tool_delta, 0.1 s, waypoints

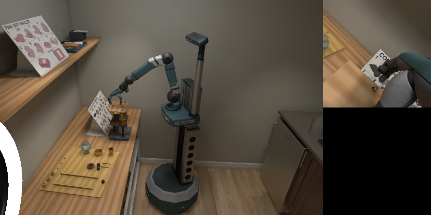R -350 925 1803, -2 100 -4, -100 -2 -2, 72, tips 15 1 124, 23 89 125, 6 87 125. Base. Camera 1252, 2 47 88, 100 -4 0

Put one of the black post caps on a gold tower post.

R542486475501499489480t500512500i500489500m501488500 B500500500
